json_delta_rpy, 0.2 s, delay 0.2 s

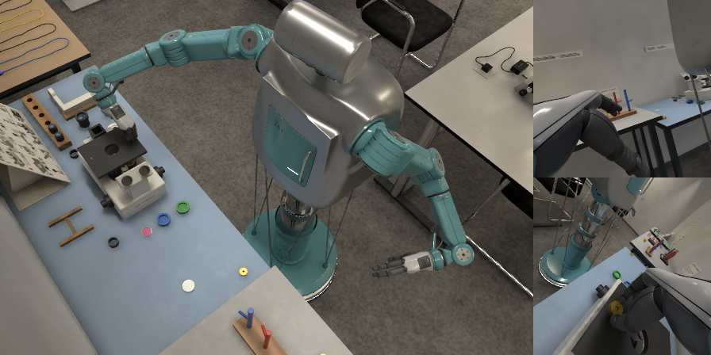R 404 -474 178, 0 0 -100, -7 100 0, 11, tips 12 29 124, 16 66 126, 6 45 69. L 45 399 150, 46 -58 -67, -83 -1 -55, 96, tips 15 12 123, 21 -106 124, 4 -106 125. Base. Camera 735 543 1471, -39 -39 -84, -77 64 6

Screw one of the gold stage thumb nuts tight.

{"right": {"grip": 0.17, "thumb": {"thumb_x": -8.0, "thumb_y": 1.6, "thumb_z": 0.1}, "index": {"index_x": 7.5, "index_y": -1.5, "index_z": 0.1}}}
